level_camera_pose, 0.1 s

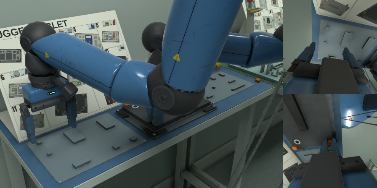R 39 442 725, 0 100 0, 63 0 -77, 16. L -214 420 640, 0 100 0, 78 0 63, 94. Base. Camera 487, 0 45 89, 100 0 0
R510610431500600500563500423016 L447605410500600500578500563094 B500500500

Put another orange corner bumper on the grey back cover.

R510612431500600500563500423000
